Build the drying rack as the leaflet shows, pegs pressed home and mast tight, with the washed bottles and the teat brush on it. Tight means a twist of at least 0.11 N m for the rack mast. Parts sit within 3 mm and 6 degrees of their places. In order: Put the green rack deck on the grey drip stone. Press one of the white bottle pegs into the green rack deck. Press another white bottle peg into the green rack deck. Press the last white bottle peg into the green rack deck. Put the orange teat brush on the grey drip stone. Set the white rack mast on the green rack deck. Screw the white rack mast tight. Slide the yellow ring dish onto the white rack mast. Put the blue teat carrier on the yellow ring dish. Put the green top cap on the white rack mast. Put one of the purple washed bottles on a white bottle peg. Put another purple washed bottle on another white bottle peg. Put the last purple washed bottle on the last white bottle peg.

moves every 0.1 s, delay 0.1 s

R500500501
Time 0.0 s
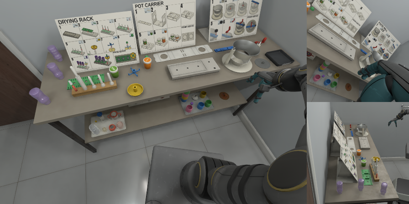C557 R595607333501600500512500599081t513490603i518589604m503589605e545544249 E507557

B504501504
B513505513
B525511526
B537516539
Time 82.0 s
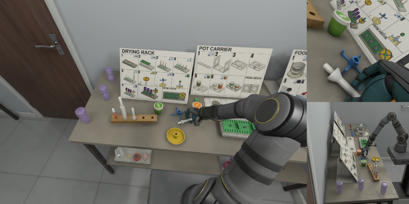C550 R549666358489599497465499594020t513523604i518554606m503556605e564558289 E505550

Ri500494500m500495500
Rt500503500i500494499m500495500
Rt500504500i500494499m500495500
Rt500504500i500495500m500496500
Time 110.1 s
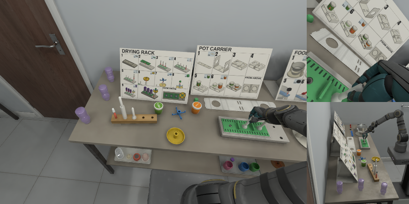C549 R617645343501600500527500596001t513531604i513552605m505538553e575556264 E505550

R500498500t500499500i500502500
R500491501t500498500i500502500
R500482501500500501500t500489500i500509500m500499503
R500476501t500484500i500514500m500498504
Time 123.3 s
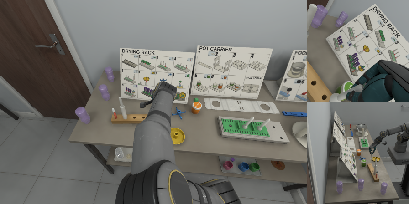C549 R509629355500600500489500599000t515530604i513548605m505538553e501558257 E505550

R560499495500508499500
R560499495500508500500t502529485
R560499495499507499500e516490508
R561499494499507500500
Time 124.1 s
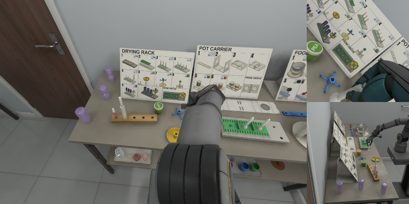C549 R549629351500600500507500600000t515530604i513548605m505538553e514551263 E505550

R559500494500507499500
R559499494500507499500
R559499494499507499500
R560500494499507500500
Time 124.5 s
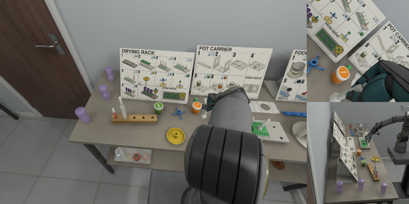C549 R567628349500600500514500599000t515530604i513548605m505538553e525548267 E505550

R559501495500507500500e545493504
R555502495500507500500
R549503496500506499500t500529485i506471483e561498485
R542507498
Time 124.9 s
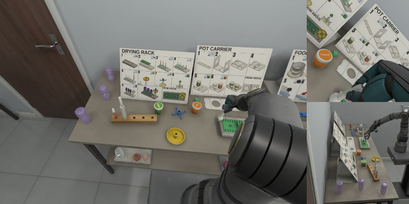C550 R586629346500600499522501598000t515530604i513548605m505538553e542546266 E505550

R536511499
R529514499
R522514499
R516511499
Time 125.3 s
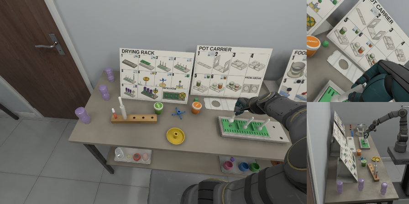C550 R596633346500600500523500597000t508531603i514548605m505538553e559548261 E505550

R511508499t508528486
R507505499
R503502500t514527486
hold
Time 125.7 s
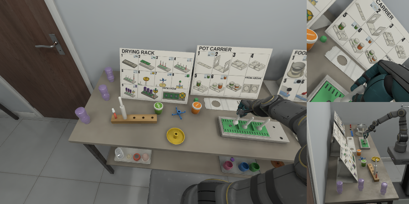C550 R599635345500600500523500597000t501533601i515543604m505538553e563549261 E505550

Rt520527487i504477486
Rt517524489i504479486
Rt517519492i503487491
Rt517517493i502490493
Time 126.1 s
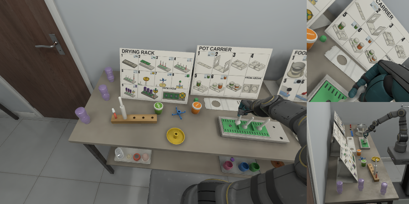C550 R599635345501600500523500597000t497543597i517530597m505538552e563549261 E505550

hold
hold
R499500500
Rt516512495i502491494
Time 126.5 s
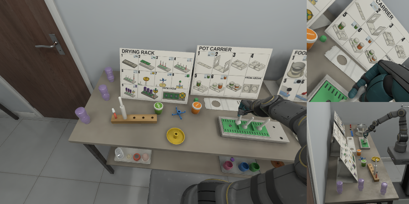C550 R599635345501600500523500597000t499547596i517529597m505539552e563549261 E505550

hold
hold
R500500501501500501500
R501500501501500502500
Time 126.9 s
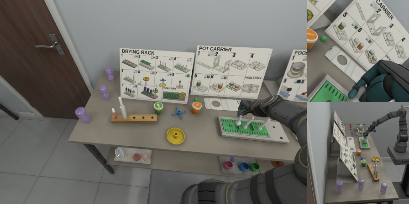C550 R598635345500600500523500597000t499547595i517528597m505539552e563549261 E505550

R501500501502500503500
R500499501502500503500
R500500502502500504500
R500500502503500505500
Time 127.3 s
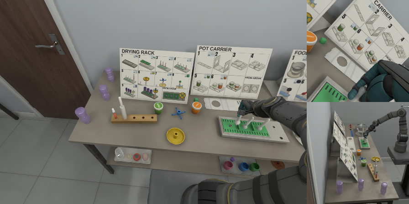C550 R598635346496600502523499597000t499547595i517526596m505539552e565549260 E505550

R500500502504500507500
R500500501505500508500
R499500501505500508500
R499500501504500508500
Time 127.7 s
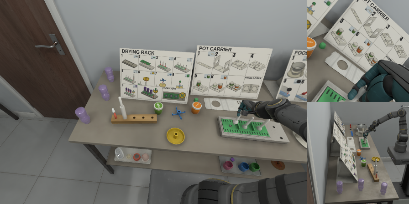C550 R598635346487599508523495597000t499547595i517526596m505539552e569552257 E505550

R499501502504500508500
R500503501503500507500t515510496i502495496
R500506501
R500509501
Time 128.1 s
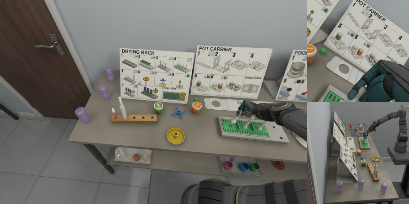C550 R598636346480597511523494597000t500547595i517526596m505539552e574554255 E505550

R500509501
R500508501
hold
hold
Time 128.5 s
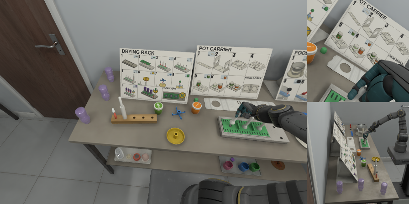C550 R598639347480597511523494597000t500547595i518526595m505539552e576556255 E505550

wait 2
R500500500500500499500
R500501500500500498500
R501502500499500497500
R501504500
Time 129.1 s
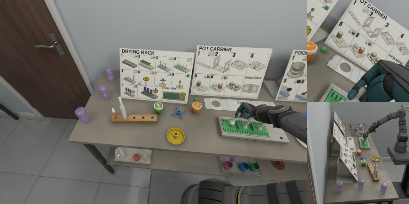C550 R598639347482598511523493597000t500547595i518526595m505539552e576555255 E505550

R500505500499500498500
R500505500
R500504500
R500504501
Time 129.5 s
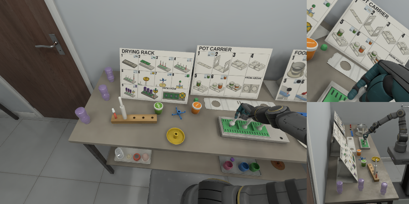C550 R598641346484598510523494597000t500547595i518526595m505539552e576555256 E505550

R500504501
R500504501
R500504500
R501504500
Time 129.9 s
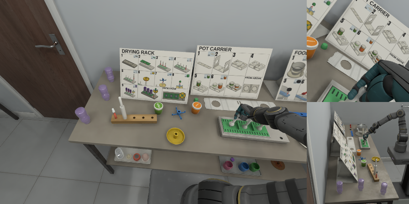C550 R598642346484598510523494597000t500547595i518526595m505539552e577556256 E505550

R501505500
R501505501
R500505501
R500505501
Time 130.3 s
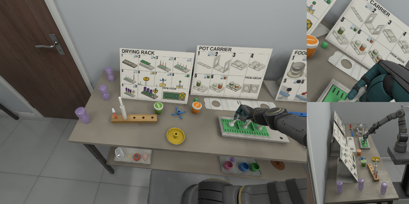C550 R598643346484598510523494597000t500547595i518526595m505539552e578557256 E505550

hold
R500503500
hold
hold
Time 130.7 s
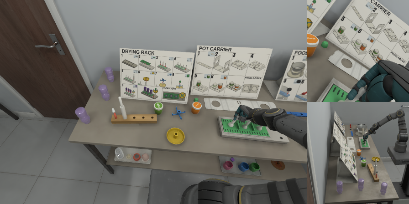C550 R598644346484598510523494597000t501547595i518525594m505539551e578557257 E505550

R500503501i501497498
R500505501
R500506501
R500506500
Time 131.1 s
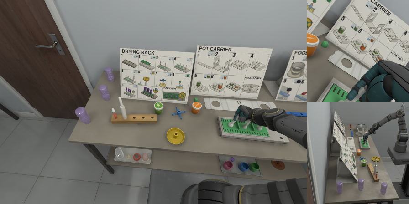C550 R598644347484598510523494597000t501548595i518524594m505539551e578557257 E505550

hold
R500506500
hold
R500506501
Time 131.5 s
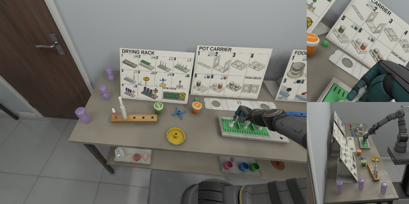C549 R599646347484598510524494597000t501548595i518523594m505539551e579558257 E505550

R500505500
R500506500
hold
R500506500
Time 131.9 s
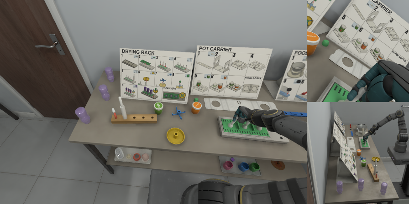C549 R599647347484598510523494597000t501548595i518523593m505539551e580558257 E505550

R500507500
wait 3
R500507500
hold
hold
R500501501t512507498i499503502m500500502
R500501500t511491505i497518509m500498505
Rt509475508i496531511m500498508
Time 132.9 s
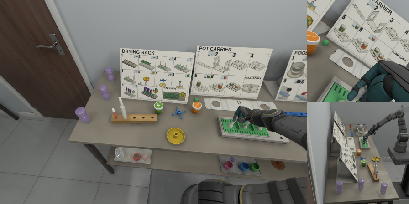C549 R599646347484598510523494597000t501547596i517526595m505539552e579558257 E505550

Rt508470508i495539510m500498509
R501503500t510468507i495541509m500499509
Rt513465506i495542506m500500509
Rt510475501i499514500m500500503
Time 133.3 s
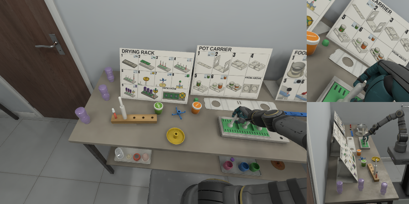C550 R598646346484598510523494597031t511511604i512571605m505537562e579558257 E505550

Rt505494501i500499500m500500502
Rt502505501i501493501
Rt499508500
Rt499506500
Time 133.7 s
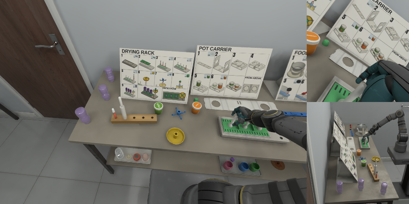C550 R598646346484598510523494597029t513510605i513567606m505537563e579558257 E505550

Ri500499500
hold
Rm501500500
hold
Rm500499499
R500498501
R500494501
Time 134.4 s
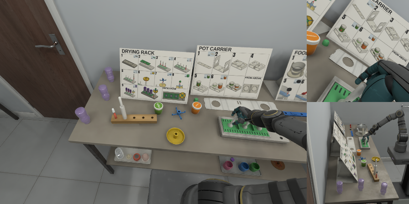C550 R598646346484598510523494597025t513513605i513566606m505536563e579558257 E505550

R500488501
R500481500
R499475500499500499500
R497470501499500498500m500501500
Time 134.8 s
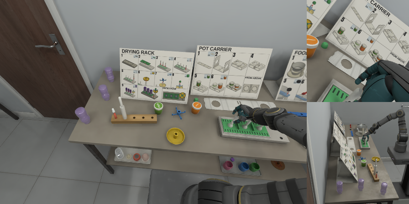C550 R598639346484598510523494597025t513513605i513566606m505536562e575555256 E505550

R493470502497499495500
R488473502495498492500
R486479502494497490500
R487484503494497490500
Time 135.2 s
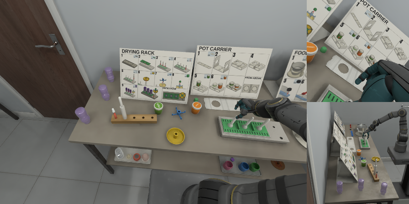C550 R594631347493600504521497598025t513513605i513566606m505537562e564549258 E505550

R490488502496497492500
R492492502497498494500
R495495501498499496500
hold
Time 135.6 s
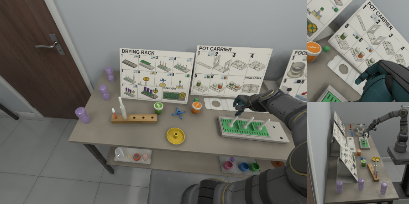C549 R592628347501600501519499598025t513513605i513566606m505537562e556547261 E505550

hold
hold
hold
R499499501
R497498503500499501500
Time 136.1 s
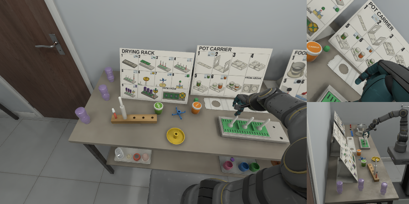C550 R592628347501600501518499598025t513513605i513566606m505537562e555546261 E505550

R494497507
R491495511500498502500
R488493514500497503500
R484492517500496504500
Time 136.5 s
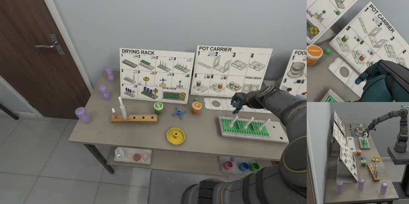C550 R589626350499600501516500599025t513513605i513566606m505537562e556547262 E505550

R480491520500495504500
R476490523500495505500
R472488525499494505500
R468488526498494505500
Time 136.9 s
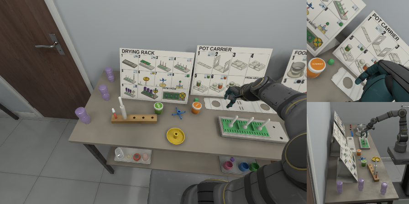C550 R581623357493600500510501599025t513513605i513566606m505537562e558548264 E505550

R464488527498494505500
R461489528497494506500e504504519
R457490528496493506500
R453492527495493505500
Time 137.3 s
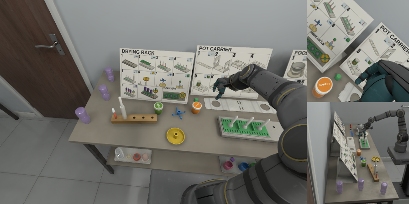C550 R566618368486599494501506600025t513513605i513566606m505537562e560549270 E505550

R450493526494494504500e498506526
R447494524493495503500
R443495523492495501500e489507530
R440497521492495500500
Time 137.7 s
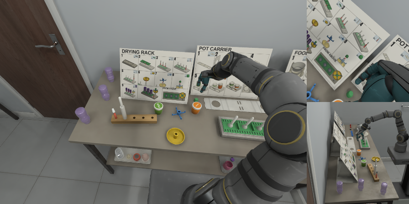C550 R547616376484598485494515599025t513513605i513566606m505537562e559551280 E505550

R438498518492496498500e480508531
R436499515492497496500
R433499512493498494500e469509528
R431500509494498493500
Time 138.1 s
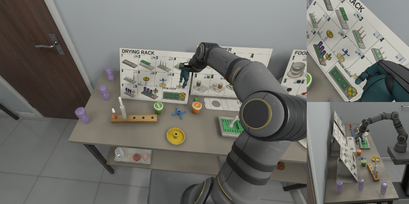C550 R529617380488596476492523597025t513513605i513566606m505537562e552555291 E505550

R430499505496498492500e461509522
R429498501497499491500
R429497497499500490500e455509513
R429495493501500489500
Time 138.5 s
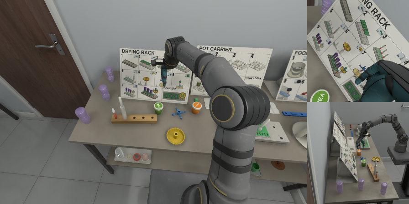C550 R505616382499596471494529596025t513513605i513566606m505537562e539559298 E505550

R430493490504500489500e453509503
R432492486505500490500
R434490482507501491500e456509494
R437488479508501492500
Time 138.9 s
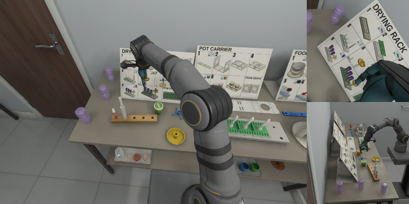C550 R479613377512597477498524597025t513513605i513566606m505537562e524562299 E505550

R440487477509501493500e460508487
R445486475510500494500
R450485474510500495500
R455485474510500496500
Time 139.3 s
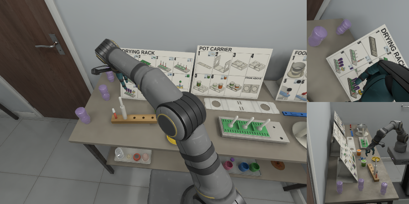C550 R462610370518597486500514599025t513513605i513566606m505537562e511565294 E505550

R460486476509501497500e475507484
R466488477508500498500
R472489480507500499500
R479491483506500500500
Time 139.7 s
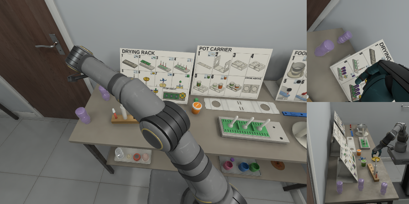C550 R450605362521598496501504600025t513513605i513566606m505537562e504566289 E505550

R485493488504500500500
R491496492503500500500
hold
hold
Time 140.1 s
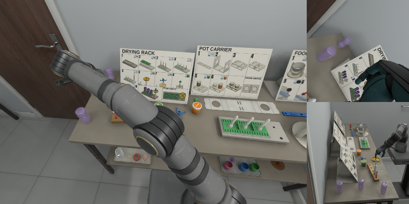C550 R445604359521598500501500600025t513513605i513566606m505537562e502567287 E505550

R501499500
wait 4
R502499500
R503499500
hold
hold
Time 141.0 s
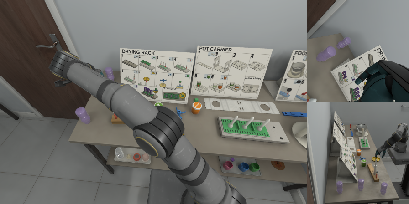C550 R445604359521598500501500600025t513513605i513566606m505537562e502566287 E505550

hold
R501503501i500499500
R501508501t500505499i500494499m500500499
R502514500t500502500i500498500m500499500
R502519500m500499500
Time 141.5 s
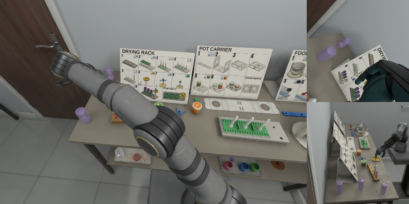C550 R445605359521598500501500600022t513515604i513563605m505537562e502566287 E505550

R502526500m500500501
R502532500
R503538500
R503541500
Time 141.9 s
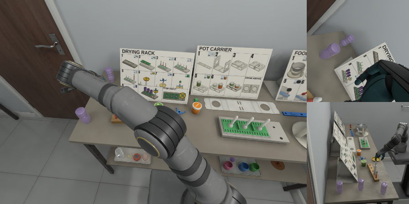C550 R446615359521598500501500600022t513515605i513564606m505536563e502566287 E505550

R503541500
R503539499
R504533500
R504527500
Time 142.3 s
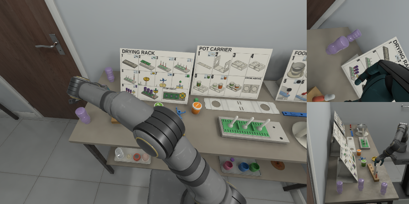C550 R447630359521598500501500600022t513515605i513564606m505536563e501567287 E505550

R503520500
R502514500
R502508500
hold
